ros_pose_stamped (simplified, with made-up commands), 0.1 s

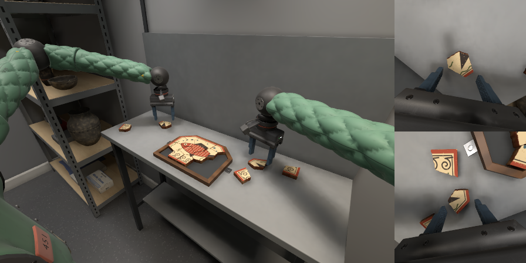R 742 -211 861, 0 0 -100, 25 97 0, 66. L 754 302 860, 0 0 -100, -58 81 0, 78. Base. Camera 186 -370 1286, 67 54 -51, 62 -79 -2
right_pose: {position: {x: 0.7419, y: -0.2114, z: 0.8608}, orientation: {x: -0.126, y: -0.992, z: 0.000, w: 0.002}}
right_gripper: {position: 0.0660}
left_pose: {position: {x: 0.7542, y: 0.3020, z: 0.8602}, orientation: {x: 0.307, y: -0.952, z: 0.000, w: 0.001}}
left_gripper: {position: 0.0780}
base: {forward: 0.0000, left: 0.0000, turn_left: 0.000}

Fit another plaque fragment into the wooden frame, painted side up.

right_pose: {position: {x: 0.7411, y: -0.2119, z: 0.8584}, orientation: {x: -0.125, y: -0.992, z: -0.001, w: 0.002}}
left_pose: {position: {x: 0.7541, y: 0.3022, z: 0.8602}, orientation: {x: 0.307, y: -0.952, z: 0.000, w: 0.001}}
